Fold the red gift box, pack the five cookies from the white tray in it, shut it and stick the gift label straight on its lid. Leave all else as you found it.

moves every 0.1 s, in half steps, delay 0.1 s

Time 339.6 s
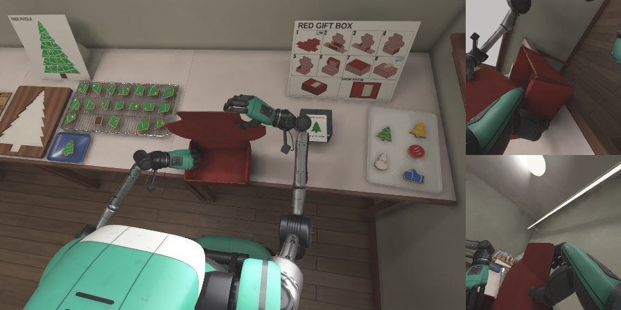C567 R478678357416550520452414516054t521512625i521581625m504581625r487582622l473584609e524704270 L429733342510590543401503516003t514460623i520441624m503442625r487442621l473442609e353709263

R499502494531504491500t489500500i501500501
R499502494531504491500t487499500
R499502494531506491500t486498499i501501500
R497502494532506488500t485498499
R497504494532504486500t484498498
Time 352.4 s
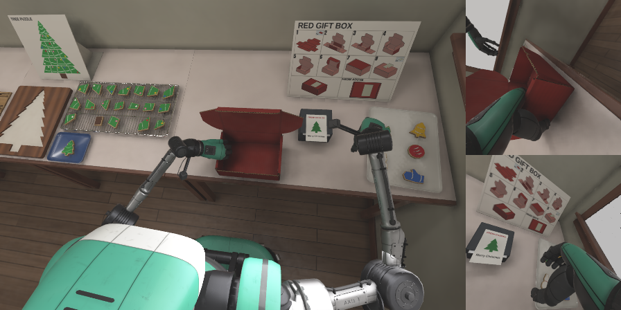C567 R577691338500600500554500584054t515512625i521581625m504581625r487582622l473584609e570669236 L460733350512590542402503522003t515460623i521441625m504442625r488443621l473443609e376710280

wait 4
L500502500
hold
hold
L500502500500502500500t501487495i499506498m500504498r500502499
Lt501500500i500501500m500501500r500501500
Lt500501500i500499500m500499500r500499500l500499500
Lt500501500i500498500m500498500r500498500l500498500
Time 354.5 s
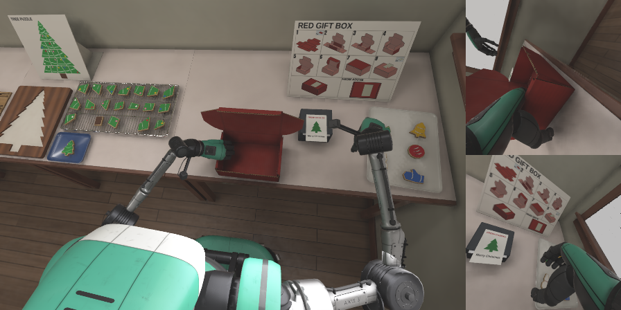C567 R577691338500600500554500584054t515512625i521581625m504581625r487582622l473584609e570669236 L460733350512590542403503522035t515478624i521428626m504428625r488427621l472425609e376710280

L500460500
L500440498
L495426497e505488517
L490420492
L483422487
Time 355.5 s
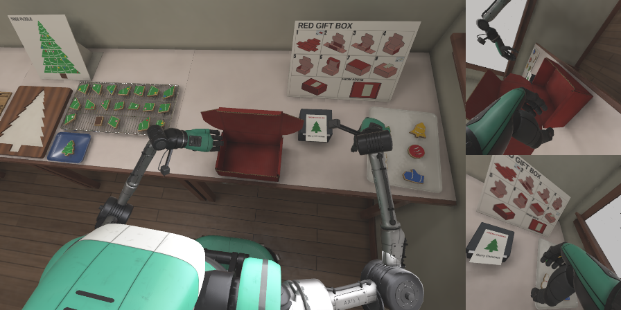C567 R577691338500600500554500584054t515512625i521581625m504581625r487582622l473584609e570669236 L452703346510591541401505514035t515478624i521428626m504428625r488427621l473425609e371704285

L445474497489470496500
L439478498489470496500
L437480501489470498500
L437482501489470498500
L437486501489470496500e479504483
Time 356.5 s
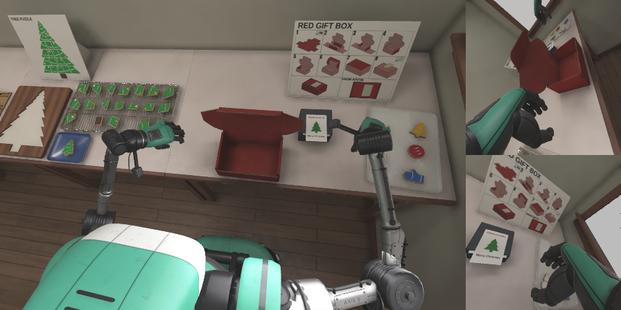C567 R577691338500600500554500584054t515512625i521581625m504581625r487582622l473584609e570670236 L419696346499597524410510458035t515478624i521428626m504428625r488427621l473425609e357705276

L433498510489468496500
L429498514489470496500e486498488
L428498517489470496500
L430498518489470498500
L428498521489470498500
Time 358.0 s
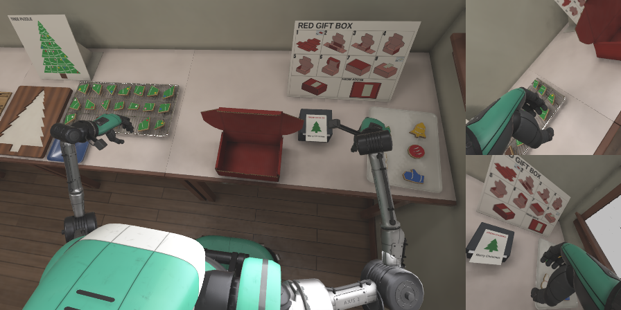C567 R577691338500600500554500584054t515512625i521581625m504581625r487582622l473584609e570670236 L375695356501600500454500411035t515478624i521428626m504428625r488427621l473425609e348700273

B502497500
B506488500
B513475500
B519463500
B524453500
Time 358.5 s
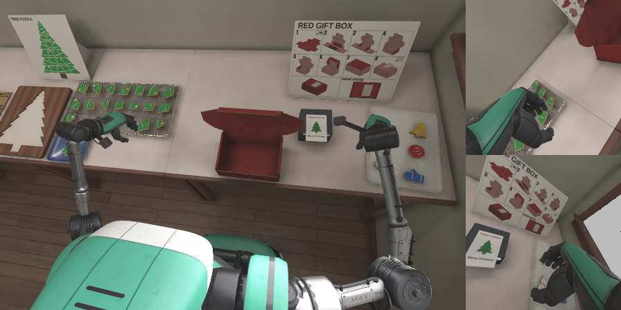C567 R583689340501600501554499584054t515512625i521581625m504581625r487582622l473584609e575670238 L382695358501600501454501411035t515478624i521428626m504428625r488427621l473425609e353700275

L509498503 B526448500
R502500500 B527447501
B526450501
B523456500
B518465500
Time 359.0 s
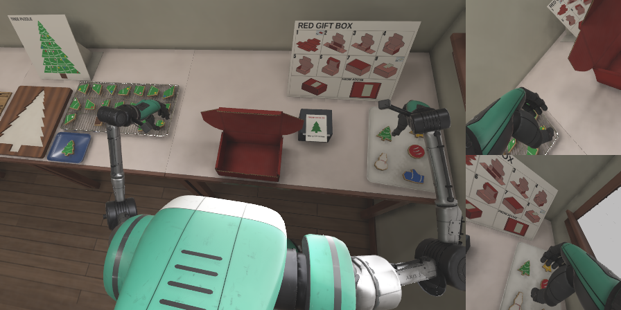C567 R615691352500600500554500584054t515512625i521581625m504581625r487582622l473584609e608669250 L414695370500600500454500411035t515478624i521428626m504428625r488427621l473425609e386700287

B511477500
hold
hold
hold
hold
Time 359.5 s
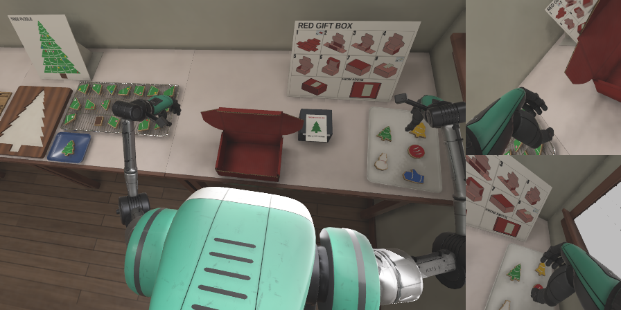C567 R620690354501600500554499584054t515512625i521581625m504581625r487582622l473584609e614669252 L418695371501600500454501411035t515478624i521428626m504428625r488427621l473425609e392700289

hold
hold
hold
hold
hold
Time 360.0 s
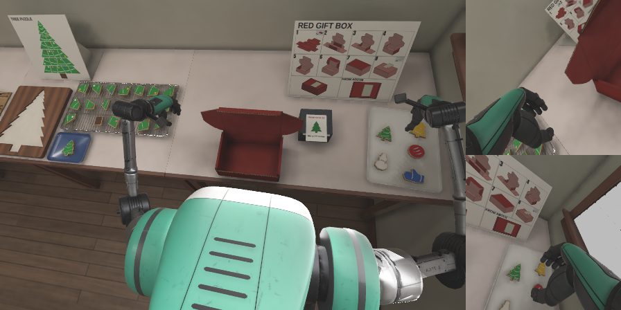C567 R621691354500600500554500584054t515512625i521581625m504581625r487582622l473584609e614670252 L419695371500600500454500411035t515478624i521428626m504428625r488427621l473425609e392700289

hold
hold
E490500
E465500
E435500
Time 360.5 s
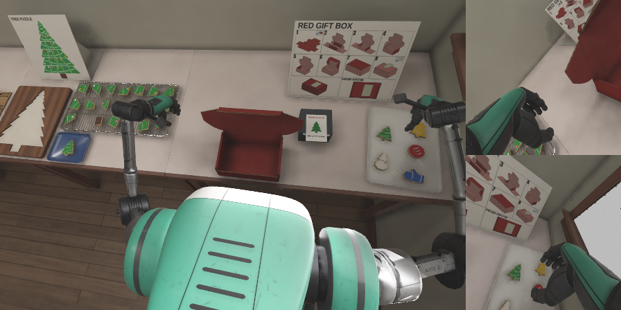C567 R621691354500600500554500584054t515512625i521581625m504581625r487582622l473584609e614669252 L419695371500600500454500411035t515478624i521428626m504428625r488427621l473425609e392700289

E413500
E411500
E432500
hold
hold
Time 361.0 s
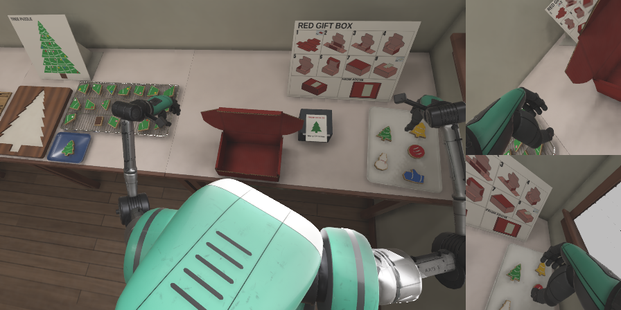C567 R621691354500600500554500584054t515512625i521581625m504581625r487582622l473584609e614669252 L419695371500600500454501411035t515478624i521428626m504428625r488427621l473425609e392700289

hold
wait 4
Rt500499500i500502500
Rt500494501i500509502m500505501r500492498l500497500
Rt500485500i501515501m501513501r501476488l502480498
Rt501480499i502520499m502520500r502461465l506459482
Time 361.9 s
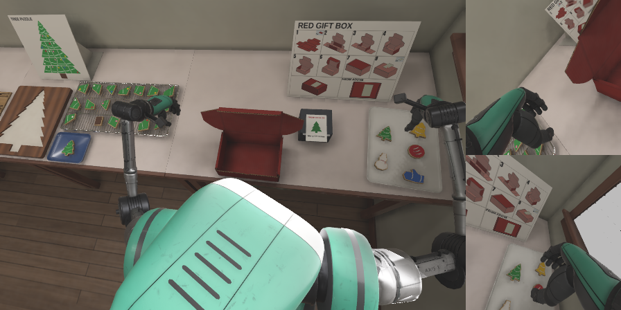C567 R621691354500600500554500584063t514508625i521588627m504584626r487577620l473582609e614669252 L419695371500600500454501411035t515478624i521428626m504428625r488427621l473425609e392700289

Rt501482498m502519499r503468453l506459460
Ri501509498r502485463l504479457
Rt500496499l501496473
Rr500500496l500501488
Rr500500496
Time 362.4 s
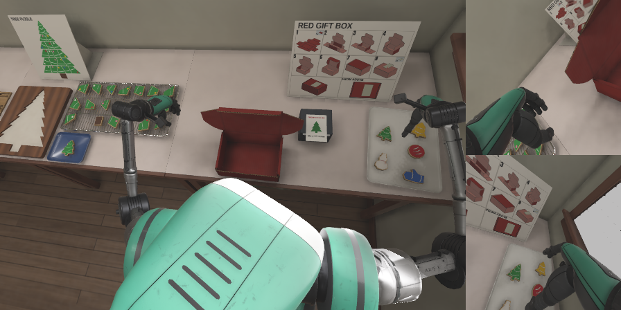C567 R621691354500600500554500584096t515488623i523606624m506606625r490540570l479539564e614669252 L419695371500600500454501411035t515478624i521428626m504428625r488427621l473425609e392700289

R500502500t500504501i500493501m500496500
R500512503t500509501i500488501m500491500
R499524508499498498500i500493501m500488500
R499542516500496497500t500506500i500495500m500495500
R501554519500496497500t500506500i500497500m500495500
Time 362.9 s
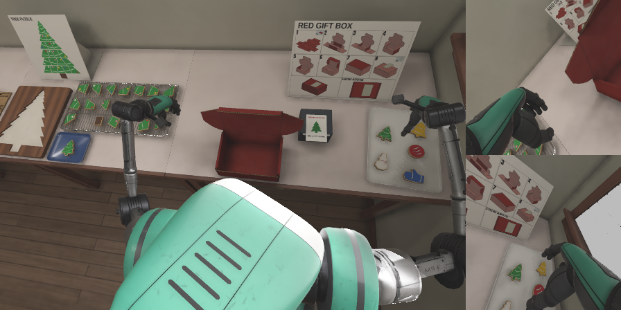C567 R621693355501600500553500585086t515496624i523596625m506597625r490540567l479539560e614671253 L419695371500600500454501411035t515478624i521428626m504428625r488427621l473425609e392700289

R501560519500496497500t500509501i500495500r500501499l500501499
R500560520500496497500t500502500i501500500m500499500
R498560521499496496500i501500500m500499500
R498562521t500498500
R499562523500496497500
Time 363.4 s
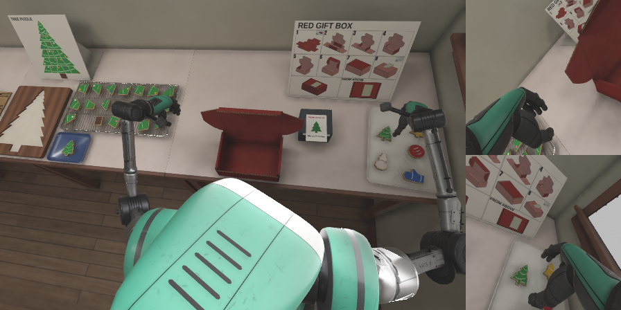C567 R621710361504600499550499587077t515501624i524593626m506593625r490541566l479540559e610678256 L419695371500600500454501411035t515478624i521428626m504428625r488427621l473425609e392700289

R500558520500496497500
R500542514500496497500
R501526509
R502512503
hold
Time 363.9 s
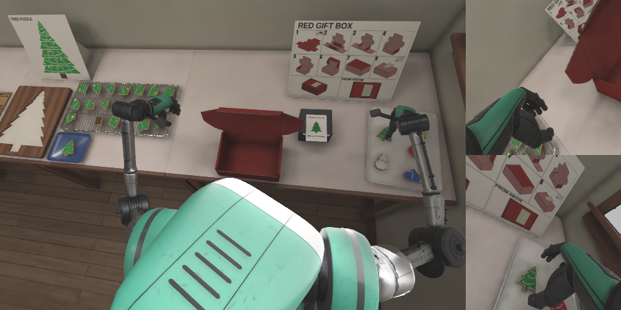C567 R621722365505600499547498588076t515501625i524592626m506592625r490541566l479540559e608682258 L419695371500600500454501411035t515478624i521428626m504428625r488427621l473425609e392700289

hold
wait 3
R500498497
hold
hold
R500498500
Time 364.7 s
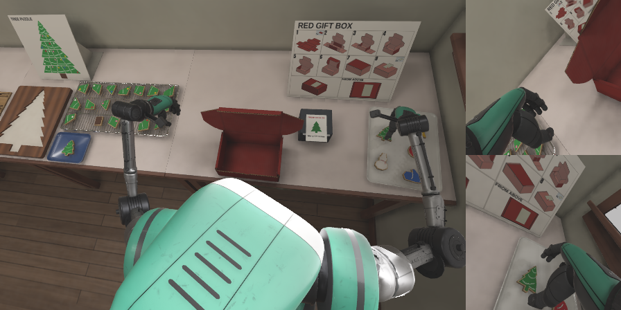C567 R621722364505600500547498588076t515501625i524592626m506592625r490541566l479540559e608682258 L419695371500600500454501411035t515478624i521428626m504428625r488427621l473425609e392700289

R502502499
R502506499
R504510499498500501500
R503512500
R502512499500500503500
R502512499
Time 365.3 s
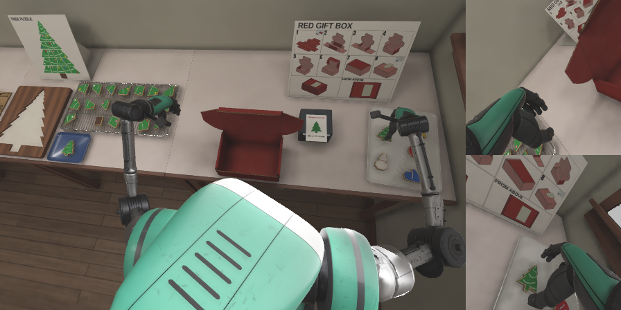C567 R622725364504600499547499588076t515501625i524592626m506592625r490541566l479540559e608683258 L419695371500600500454501411035t515478624i521428626m504428625r488427621l473425609e392700289

R502510499
R500510500
R499510498
R500510497
R502510499
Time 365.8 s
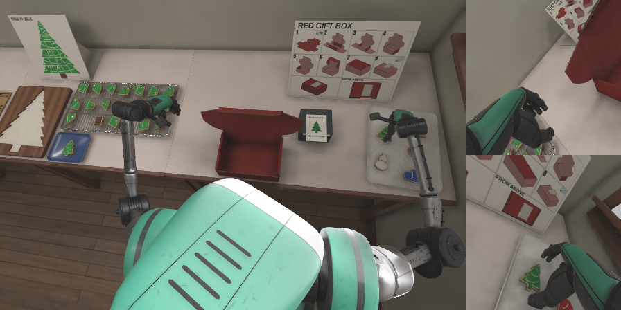C567 R622727364504600499547499588076t515501625i524592626m506592625r490541566l479540559e607684258 L419695371500600500454501411035t515478624i521428626m504428625r488427621l473425609e392700289

R502512499
R500512500
R500512500
R500512500
R499512498
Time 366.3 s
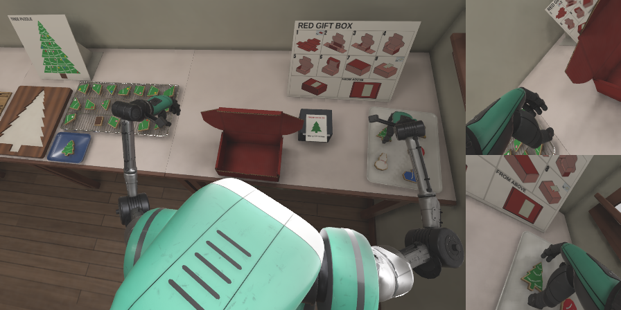C567 R622731364504600499547499588076t515501625i524592626m506592625r490541566l479540559e607685258 L419695371500600500454501411035t515478624i521428626m504428625r488427621l473425609e392700289

R500508500
R500506500
R500506500
R500506500
R500504500
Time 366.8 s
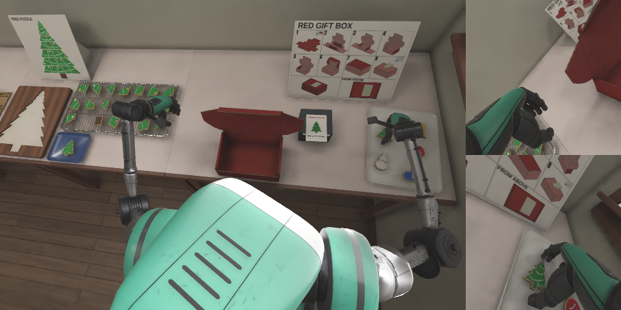C567 R622733364504600499547499588076t515501625i524592626m506592625r490541566l479540559e606686258 L419695371500600500454501411035t515478624i521428626m504428625r488427621l473425609e392700289

R500504500
hold
R499504498
hold
R500502500
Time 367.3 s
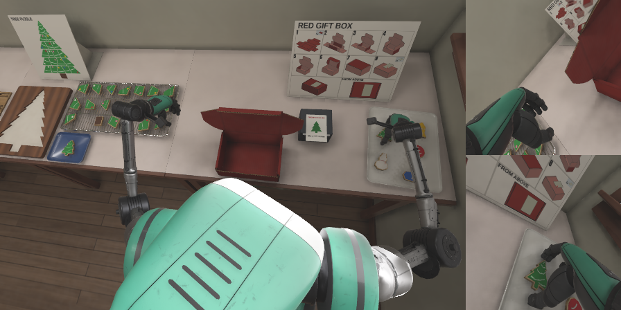C567 R622734364504600499547499588076t515501625i524592626m506592625r490541566l479540559e606686257 L419695371500600500454501411035t515478624i521428626m504428625r488427621l473425609e392700289

R501502502
R500504500
R500504500
R500500500t500501500
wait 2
Rm501500500
Rt499501500
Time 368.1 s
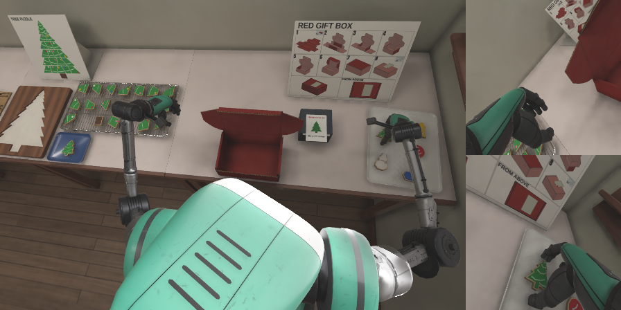C567 R622734364504600499547499588076t515501625i524592626m507592625r490541566l479540559e606686258 L419695371500600500454501411035t515478624i521428626m504428625r488427621l473425609e392700289

hold
Ri500499500m500498500
Rt500506500i500493500m500493500
R500500500498500501500t500511500i500488500m500488500
Rt500511500i500489500m500488500
Rt500511500i500488500m500489500
Rt500501500i499499500m499500500
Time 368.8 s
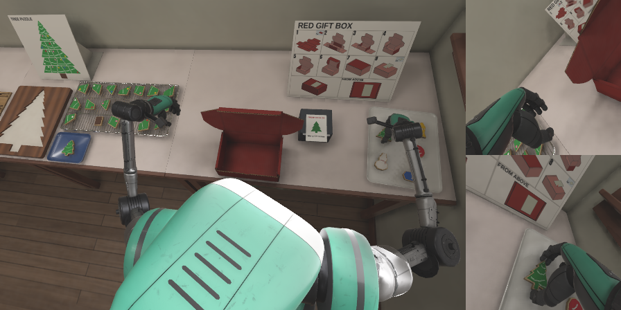C567 R622734364503600498547500588057t515509625i525582626m507580626r490541566l479540559e606686258 L419695371500600500454501411035t515478624i521428626m504428625r488427621l473425609e392700289

Rt501505500i499499500m500500499r500500499l500500499
Rt501508500i499499500m500500499r500500497l500500497
hold
Rt500509499i499495499m500495499r500500497
Rt500508499r500500497l501501498
Ri499494499l501501498
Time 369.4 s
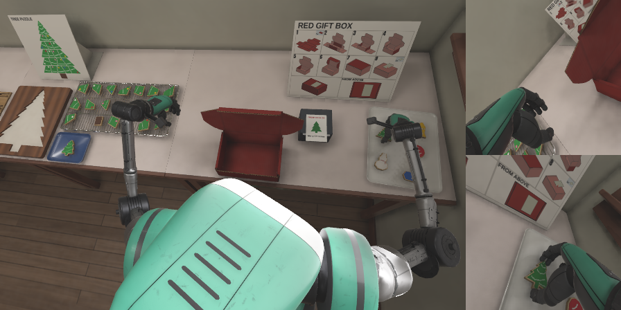C567 R622734364503600498547500588056t515511624i524582625m506580625r490540561l479540555e606686258 L419695371500600500454501411035t515478624i521428626m504428625r488427621l473425609e392700289

Ri499494500r500500497l501501498
Ri499495500r500500497l500500498
hold
R500500500m501496500r500501497l500500498
R500496500
R500490500
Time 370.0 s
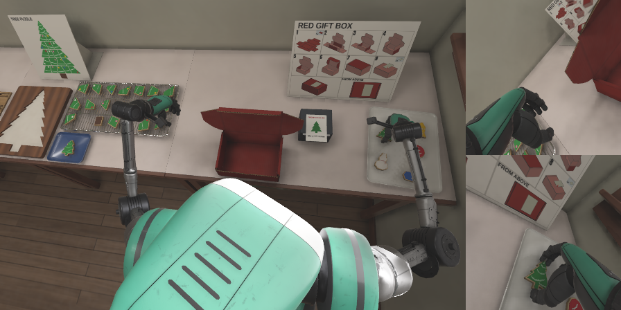C567 R622734364503600498547500588056t515510624i524582625m506580625r491541557l479541552e606686258 L419695371500600500454501411035t515478624i521428626m504428625r488427621l473425609e392700289

R500484500r499501499l500501499
R499478498
R493460493
R483442490
R470440482502498499500
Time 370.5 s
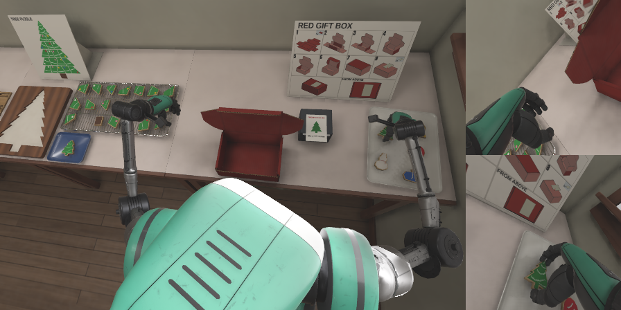C567 R621729364503600498547500588056t515510624i524582625m506580625r490542556l478542551e607684257 L419695372500600500454500411035t515478624i521428626m504428625r488427621l473425609e392700289

R457446474502494499500
R447456467502492499500
R439460463503494500500
R433466457503494500500
R431468456502492499500
